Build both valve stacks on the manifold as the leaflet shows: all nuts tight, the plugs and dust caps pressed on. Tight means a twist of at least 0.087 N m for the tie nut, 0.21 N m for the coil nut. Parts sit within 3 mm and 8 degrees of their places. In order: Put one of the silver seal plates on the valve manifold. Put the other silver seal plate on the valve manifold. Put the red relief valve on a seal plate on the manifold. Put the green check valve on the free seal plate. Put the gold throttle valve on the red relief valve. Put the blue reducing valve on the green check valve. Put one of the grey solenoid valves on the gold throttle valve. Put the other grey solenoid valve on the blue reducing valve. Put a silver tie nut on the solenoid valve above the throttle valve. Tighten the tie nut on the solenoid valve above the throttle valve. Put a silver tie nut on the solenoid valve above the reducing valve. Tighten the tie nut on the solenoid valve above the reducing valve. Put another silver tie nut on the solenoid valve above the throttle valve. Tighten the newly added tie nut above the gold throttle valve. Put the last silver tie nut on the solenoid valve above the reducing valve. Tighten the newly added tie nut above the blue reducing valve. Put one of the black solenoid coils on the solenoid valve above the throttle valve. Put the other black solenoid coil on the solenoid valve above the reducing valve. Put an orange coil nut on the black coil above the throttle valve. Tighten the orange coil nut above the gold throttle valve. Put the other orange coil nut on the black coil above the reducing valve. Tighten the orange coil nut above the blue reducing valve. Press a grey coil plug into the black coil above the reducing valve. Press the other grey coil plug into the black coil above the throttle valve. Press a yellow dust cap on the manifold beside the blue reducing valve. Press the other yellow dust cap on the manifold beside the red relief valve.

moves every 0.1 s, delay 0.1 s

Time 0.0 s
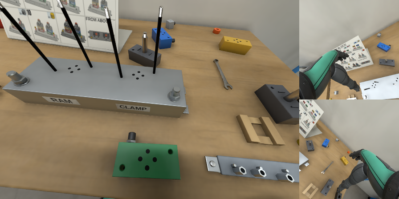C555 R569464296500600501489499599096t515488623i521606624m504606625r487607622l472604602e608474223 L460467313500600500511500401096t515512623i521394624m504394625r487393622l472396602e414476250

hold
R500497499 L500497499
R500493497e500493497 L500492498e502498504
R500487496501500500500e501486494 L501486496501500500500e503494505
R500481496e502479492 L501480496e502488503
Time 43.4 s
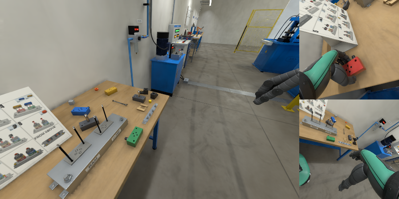C536 R575535287500600500441500580096t515488623i521606624m504606625r487607622l472604602e623560246 L324618225498600491474491404057t515489624i521417625m504417625r487415622l473414610e389553172

Lt500489500i500510500m500508500r500508500l500507500
Lt500492500i500508500m500508500r500508500
Lt500491499m500503500r500507500l500506500
Lt502480496i500509498m500503499l500504500
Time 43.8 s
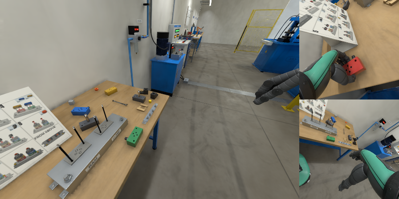C536 R575535287500600500441500580096t515488623i521606624m504606625r487607622l472604602e623560246 L324618225498600491474491404044t515482624i521423626m504423625r487423622l473421610e389553172

Lt503466490i500517496m500507498
Lt503465489i499518496m500509498r500506499
Lt503464488i499522495m500512498l500502500
Lr501507498l500504500
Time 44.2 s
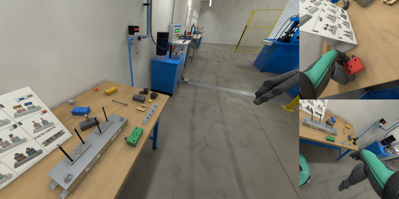C536 R575535287500600500441500580096t515488623i521606624m504606625r487607622l472604602e623560246 L324618225498600491474491404040t516479624i520424625m504423625r487424622l473424610e389553172

Lm501512497
Lt503466488i500520495m501510497r501506499
L500497500t502469490i500518496m501509497r500504499l500501500
L500487500t501472492i500516497m500508498
L500473500t500473492
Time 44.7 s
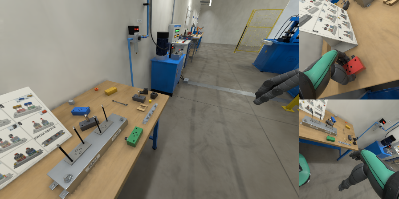C536 R575535287500600500441500580096t515488623i521606624m504606625r487607622l472604602e623560246 L324618225498600491474491404040t517480624i521424625m504424625r488425621l473427610e389553172

L501456500t500474493i500515497m500507498
L502442500500501500500t499476493r500503500
L502434501t499477494i500514497
L504434503500502500500t499478494
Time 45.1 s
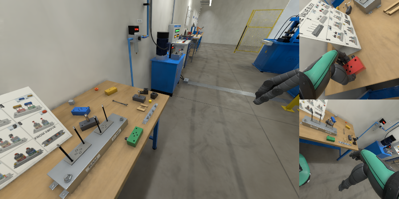C536 R575535287500600500441500580096t515488623i521606624m504606625r487607622l472604602e623560246 L324598225497600492474491404041t516480624i521424625m504424625r487424622l472427610e390546170

L515440512500507500500t499477494
L528449521500514500500t499475493i500515497r501504499
L541466531500520500500t500473492m501508498e497497503
L549481537500523500500t500472492i499516497e496503505
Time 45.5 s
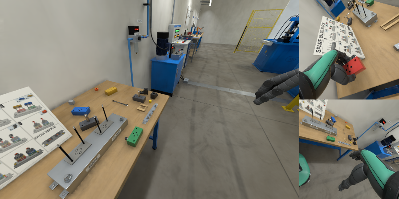C536 R575535287500600500441500580096t515488623i521606624m504606625r487607622l472604602e623560246 L332576231496600492461491408041t515480624i521424625m504424625r488425622l472427610e389542170

L552490541500525499500
L552493541500526499500
L553493541500526499500
L553493540500526499500
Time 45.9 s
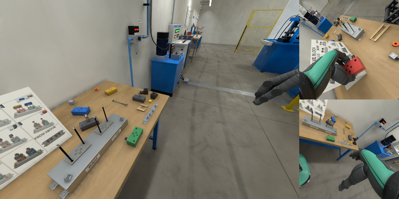C536 R575535287500600500441500580096t515488623i521606624m504606625r487607622l472604602e623560246 L353572248493600494431491428041t515480624i520424625m504424625r488424622l472427610e386542174

L553493540500526499500
L553493541501526499500e482498532
L553493541501526499500
L552492541500526500500
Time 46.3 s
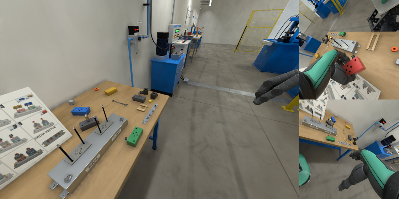C536 R575535287500600500441500580096t515488623i521606624m504606625r487607622l472604602e623560246 L375569265492600496410491458041t515480624i520424625m504424625r488424622l472427610e379540186

L552492541500526500500
L553492540501525499500
L553493540501525499500
L552492540501525500500
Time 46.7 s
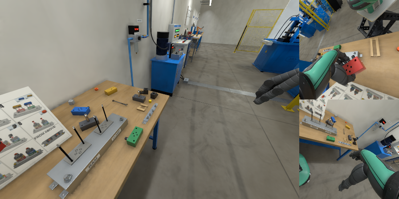C536 R575535287500600500441500580096t515488623i521606624m504606625r487607622l472604602e623559245 L397567282491600499401491494041t515480624i520424625m504424625r488424622l472427610e373536208

L552492540500525500500
L550494539500525499500e506489565
L543501533500521499500
L532508525501516500500
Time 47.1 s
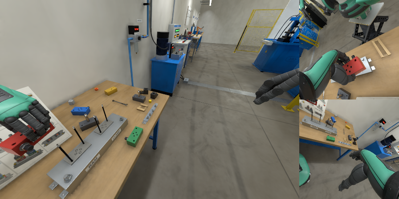C536 R575535287500600500441500580096t515488623i521606624m504606625r487607622l472604602e623560245 L418565299492600502405492530041t515480624i520424625m504424625r488424622l472427610e375532235

L517514513501509500500
L505514503
L499509499
hold
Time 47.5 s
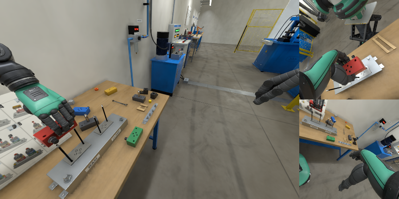C536 R575535287500600500441500580096t515488623i521606624m504606625r487607622l472604602e623560245 L424571304492600503409491540041t515480624i520424625m504424625r488424622l472427610e376533240

hold
hold
Lt500473493i500516497r500504499l501500499
hold
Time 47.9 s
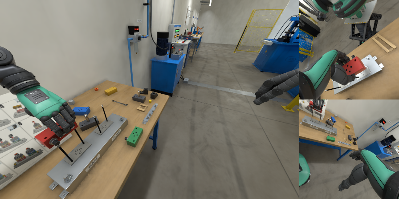C536 R575535287500600500441500580096t515488623i521606624m504606625r487607622l472604602e623560245 L424571304492600504409491540041t515480624i520424625m504424625r488424622l472427610e376533240

L501500501
L503504505500501499500
L504505506499502499500t499474493i500515497r500503500l499502500
hold
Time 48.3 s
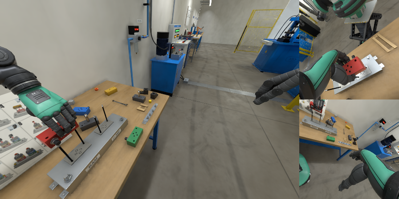C536 R575535287500600500441500580096t515488623i521606624m504606625r487607622l472604602e623560246 L425573305493600503409492541041t515480624i521424626m504424625r488424622l473427609e377534242

L501499501i500514497
Lt500475493m500508498r500504499
Lt501475493l501500500
hold
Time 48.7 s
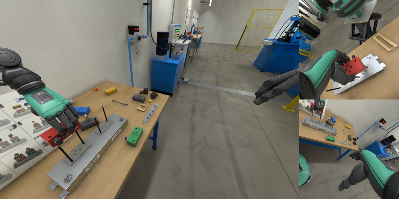C536 R575535287500600500441500580096t515488623i521606624m504606625r487607622l472604602e623560246 L425573306493600503409493542041t514480624i521424625m504424625r487424622l472428609e377534243

hold
L500499499501499500500
L500500499502497499500
L500500499
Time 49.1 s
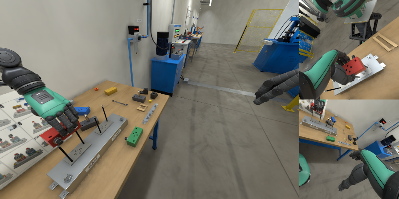C536 R575535287500600500441500580096t515488623i521606624m504606625r487607622l472604602e623560245 L425574306493600504409492541041t514480624i521424625m504424625r487424622l473428609e377534241

L501500499
L501501499
L500503500
L500503500
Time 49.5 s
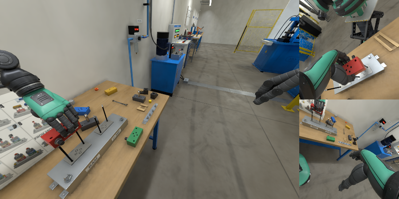C536 R575535287500600500441500580096t515488623i521606624m504606625r487607622l472604602e623560246 L425574306494600504408493539041t514480624i521424625m504424625r487424622l473428609e377534241

L500503500
hold
L500500499
hold
